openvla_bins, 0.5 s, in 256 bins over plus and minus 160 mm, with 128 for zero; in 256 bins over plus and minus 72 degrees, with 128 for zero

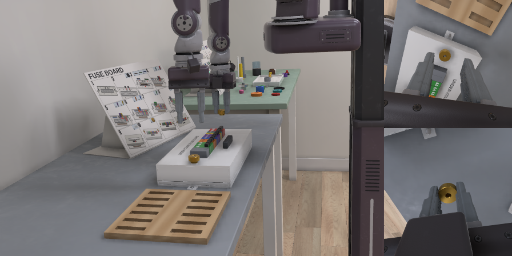R 100 -62 1677, 6 97 23, -95 -1 31, 25. L -3 -25 1203, 4 98 21, -100 3 6, 40. Base. Camera 427, -6 -97 -22

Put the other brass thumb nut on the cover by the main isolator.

124 129 84 126 107 123 0 127 128 128 130 128 127 110 128 128 128
